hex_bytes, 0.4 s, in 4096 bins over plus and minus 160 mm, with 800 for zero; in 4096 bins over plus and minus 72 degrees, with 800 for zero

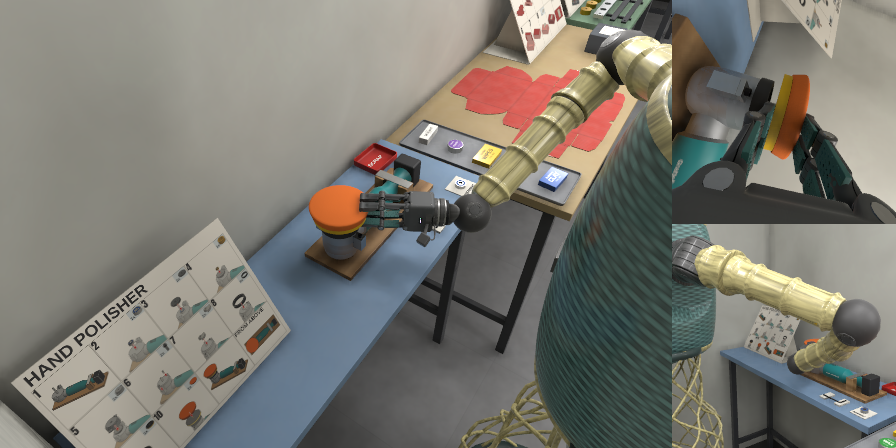R 40 779 822, -100 0 8, 0 -100 0, 34. Base. Camera 929, -3 71 71, 100 4 0

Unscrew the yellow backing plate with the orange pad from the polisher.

7A08068128008C3800FFF800800800
